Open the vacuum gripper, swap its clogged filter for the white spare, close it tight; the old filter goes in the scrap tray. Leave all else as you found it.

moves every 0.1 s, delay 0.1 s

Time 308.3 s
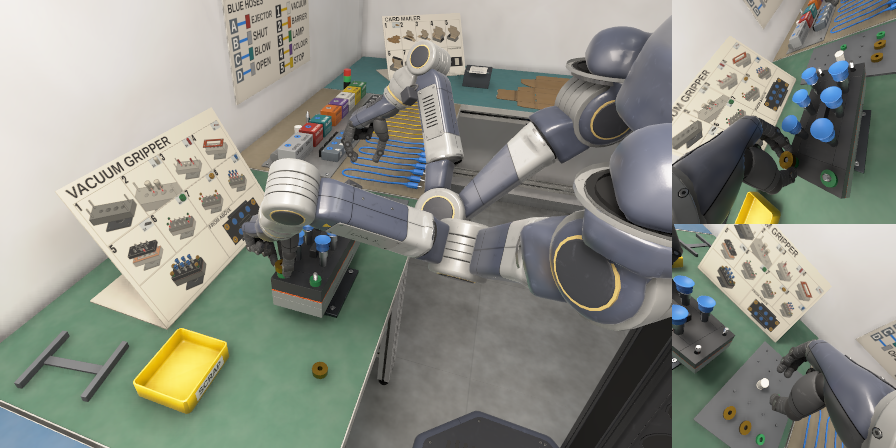C535 R516605466500600500402500519033t515523624i524570625m507570626r490540566l479539560e552611416 L477620390500600500545500411019t515472624i524438626m506437625r490459565l478461558e551604380

L501500500500467500500i498511496m499509496r500500497l501499498e529503503
L501500499499454500500m499510496l500500498
L501499499499450500500r500500497l500500498
L501500499500449500500l500500498
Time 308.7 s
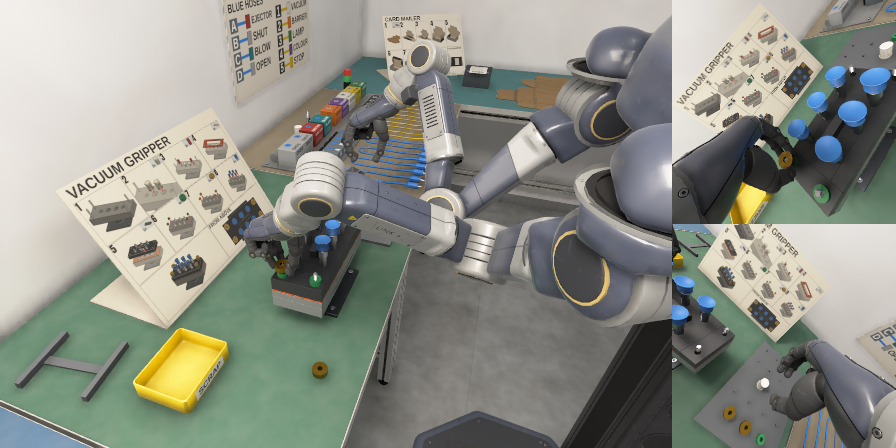C535 R517605466500600500402500519033t515523624i524570625m507570626r490540566l479539560e552611416 L477620390500600500578500437018t514471624i524439625m506437625r490459561l479460555e561605380

L501500499500449500500r500499497l500499498e524493504
L501500499499449500500
L501500499499448500500
L501499498499460501500r499499498l500499498
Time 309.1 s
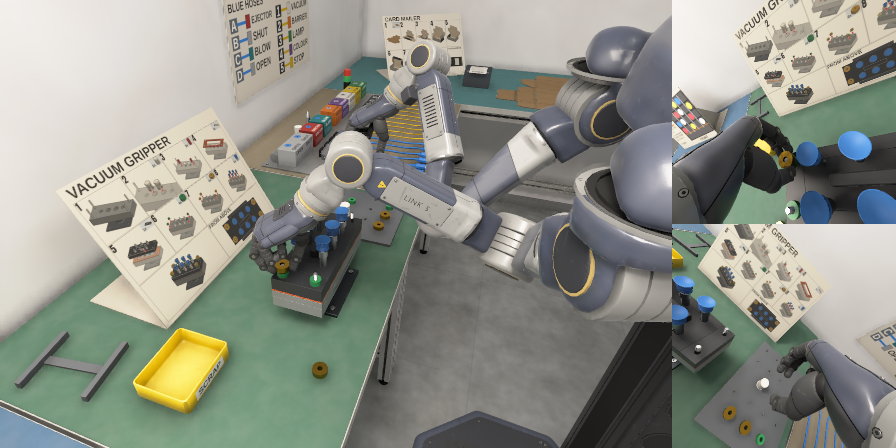C535 R516605466500600500402500519033t515523624i524570625m507570626r490540566l479539560e552611416 L477620391501600500599499510018t514471624i524439625m506437625r491459558l479459553e572603382

L501499498499481500500
hold
hold
L502499498500500500500t502486496i499508498m500508497r500499500
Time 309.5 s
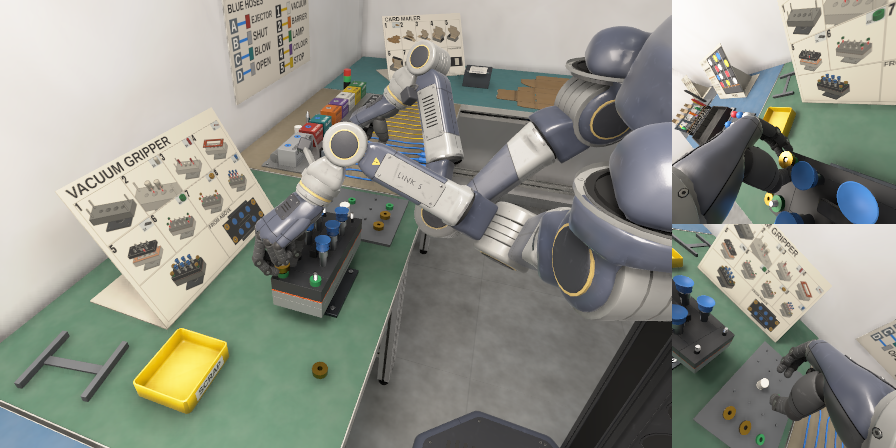C535 R516605466500600500402500519033t515523624i524570625m507570626r490540566l479539560e552611416 L477620391500600500589500545018t515471624i524439625m506437625r490458556l478458551e571601384

Lt501495499i500503499m500503499r500499500
Lt500501500i500499500m500499500r500501500
Lt500502500i499498500m500498500r500501500
L501500499t500503500i499497500m500497500
